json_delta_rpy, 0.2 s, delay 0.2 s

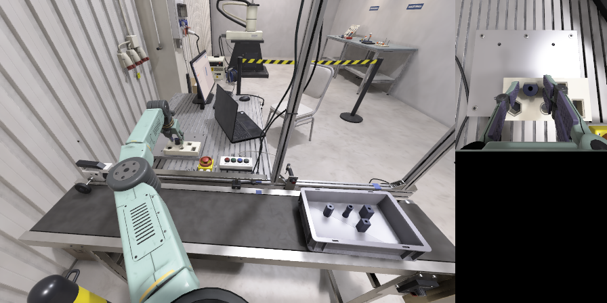R 1025 56 67, 42 -13 -90, -31 -95 -1, 44. Base. Camera 239 -21 582, 75 -19 -63, -25 -97 0

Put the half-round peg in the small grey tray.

{"arm": {"grip": 0.13}}
